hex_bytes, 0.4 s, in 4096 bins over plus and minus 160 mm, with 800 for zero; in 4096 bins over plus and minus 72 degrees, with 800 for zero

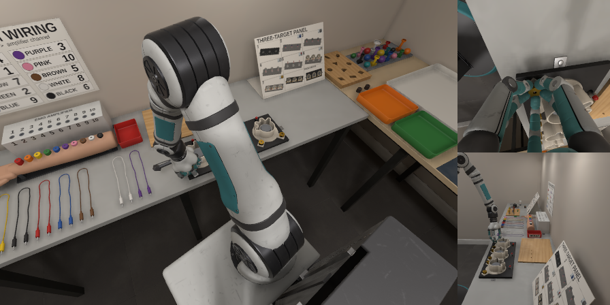R -151 780 493, 15 97 21, 54 -26 80, 18, tips 0 -16 146, 16 -6 146, 14 12 146, -7 15 146, -14 -4 145. Base. Head -37 54. Camera 816, 0 80 59, 100 0 0

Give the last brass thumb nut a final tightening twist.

80D8048027E979A972E9080D7F980380880F7FA7EC82A8267CF8028298127D77F6800804801800800
